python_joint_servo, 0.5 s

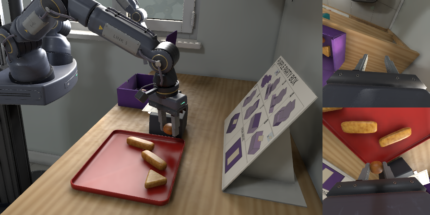R joints 36 52 14 56 -21 61 -65, 580 -473 64, 13 12 -98, -69 72 0, 37. L joints -7 33 -9 104 -25 36 17, 498 218 110, 17 -1 -99, 1 100 0, 50. Torso joints 561. Base. Camera 509 -1215 437, 5 92 -38, 100 -4 5
right.servo_j([0.623, 0.910, 0.241, 0.983, -0.374, 1.064, -1.135])
right.gripper.move(0.037)
left.servo_j([-0.126, 0.569, -0.159, 1.810, -0.438, 0.630, 0.297])
left.gripper.move(0.050)
torso.move(0.561)
base.move(0.000, 0.000, 0.000)

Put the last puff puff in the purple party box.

right.servo_j([0.583, 0.743, 0.216, 1.186, -0.354, 1.018, -0.967])
right.gripper.move(0.035)
left.servo_j([-0.126, 0.568, -0.159, 1.812, -0.439, 0.629, 0.297])
